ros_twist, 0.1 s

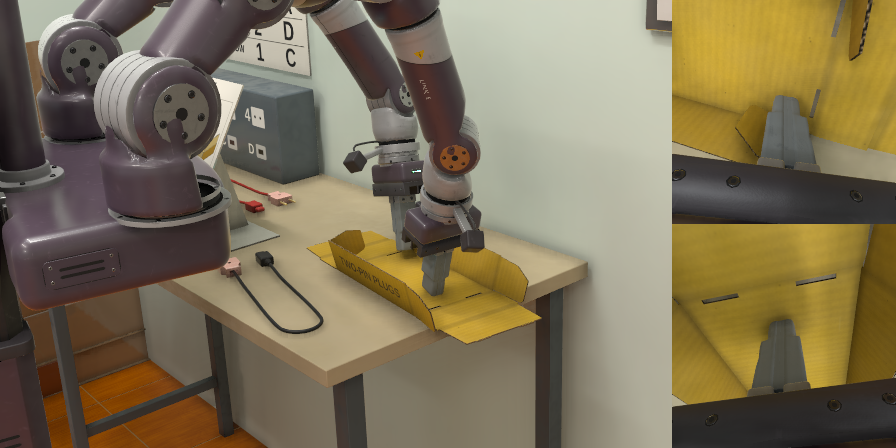R 450 -61 817, -1 27 -96, -100 -6 0, 0. L 488 83 825, -9 -26 -96, -7 96 -26, 0. Base. Camera -191 -1170 1374, 39 86 -34, 90 -43 -7

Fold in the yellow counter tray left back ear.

right_twist: {linear: {x: 0.000, y: 0.000, z: 0.000}, angular: {x: 0.00, y: 0.00, z: 0.00}}
right_gripper: {position: 0.000}
left_twist: {linear: {x: 0.000, y: 0.000, z: 0.000}, angular: {x: 0.00, y: 0.00, z: 0.00}}
left_gripper: {position: 0.000}
cmd_vel: {linear: {x: 0.000, y: 0.000}, angular: {z: 0.00}}
